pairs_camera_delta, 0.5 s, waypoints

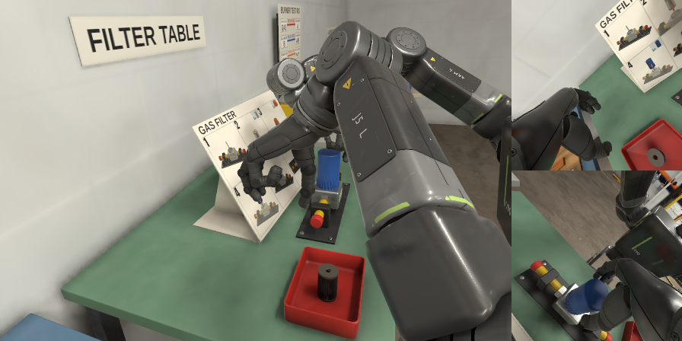R 181 -37 787, 5 91 42, 99 1 -14, 67, tips 15 6 124, 24 88 126, 6 87 126, -10 41 66, -22 39 59. L 38 38 491, 6 91 42, 88 15 -44, 60, tips 15 -10 124, 24 -84 125, 7 -84 125, -10 -40 66, -21 -39 60. Base. Camera 459, -5 -91 -42

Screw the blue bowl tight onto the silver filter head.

R: position x=+0 y=-1 z=+1 rotation rx=-3.3 ry=-55.4 rz=-25.4 grip=-1 thumb thumb_x=+0 thumb_y=+0 thumb_z=+0 index index_x=+0 index_y=+0 index_z=+0 middle middle_x=+0 middle_y=+0 middle_z=+0 ring ring_x=+0 ring_y=+0 ring_z=+0 little little_x=+0 little_y=+0 little_z=+0 | L: position x=+0 y=+0 z=-1 rotation rx=+0.1 ry=+0.0 rz=+0.0 thumb thumb_x=+0 thumb_y=+0 thumb_z=+0 index index_x=+0 index_y=+0 index_z=+0 middle middle_x=+0 middle_y=+0 middle_z=+0 ring ring_x=+0 ring_y=+0 ring_z=-1 little little_x=+0 little_y=+0 little_z=+0 | base forward=+0 left=+0 turn_left=+0.0
